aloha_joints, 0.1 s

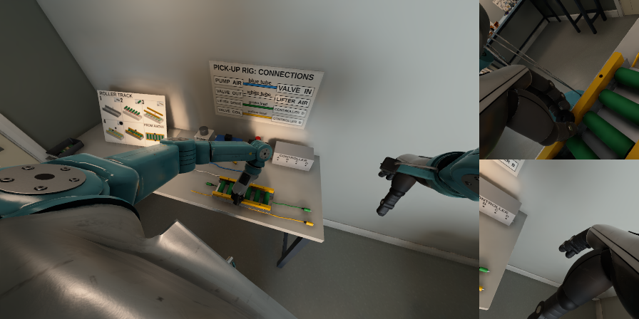R joints 70 31 -57 122 44 -108 68, 459 -114 347, 0 0 -100, 100 0 0, 96, tips 15 -12 123, 21 106 124, 4 106 125. L joints 55 30 -73 69 -97 105 39, 383 241 70, 0 1 -100, 100 2 0, 19, tips 17 -29 124, 24 -62 125, 6 -64 125. Torso joints 411. Base. Head 35 47. Camera 103 47 667, 56 39 -73, 57 -82 0
[0.965, 0.525, -1.272, 1.201, -1.685, 1.833, 0.682, 0.20, 0.017, -0.029, 0.124, 0.024, -0.062, 0.125, 0.006, -0.064, 0.125, 1.222, 0.535, -0.998, 2.122, 0.759, -1.879, 1.184, 1.00, 0.015, -0.012, 0.123, 0.021, 0.106, 0.124, 0.004, 0.106, 0.125, 0.411, 0.000, 0.000, 0.000, 0.613, 0.821]

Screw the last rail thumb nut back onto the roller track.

[0.965, 0.526, -1.274, 1.201, -1.684, 1.833, 0.680, 0.04, 0.014, -0.046, 0.119, 0.022, -0.054, 0.123, 0.006, -0.055, 0.122, 1.221, 0.537, -0.997, 2.124, 0.760, -1.878, 1.184, 1.00, 0.015, -0.012, 0.123, 0.021, 0.106, 0.124, 0.004, 0.106, 0.125, 0.411, 0.000, 0.000, 0.000, 0.612, 0.821]
